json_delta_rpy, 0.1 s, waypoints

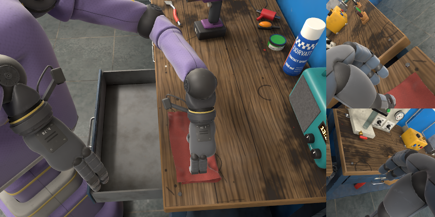R 406 80 1109, 0 0 -100, 100 0 0, 83, tips 17 -11 104, 26 92 107, 7 92 107. L 520 301 937, 3 -2 -100, -73 68 -3, 27, tips 16 -19 105, 26 -62 107, 7 -62 107. Camera 667 19 1585, -39 44 -81, 75 66 -1

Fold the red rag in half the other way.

{"right": {"position": {"x": 0.2, "y": 0.1, "z": -0.3}, "rotation": {"roll": 0.1, "pitch": 0.0, "yaw": 0.0}}, "left": {"position": {"x": 3.1, "y": -2.0, "z": -26.3}, "rotation": {"roll": 0.0, "pitch": 0.1, "yaw": 0.1}, "thumb": {"thumb_x": 0.1, "thumb_y": 0.3, "thumb_z": 0.0}, "index": {"index_x": 0.0, "index_y": -0.1, "index_z": 0.0}, "middle": {"middle_x": 0.0, "middle_y": -0.1, "middle_z": 0.0}}}
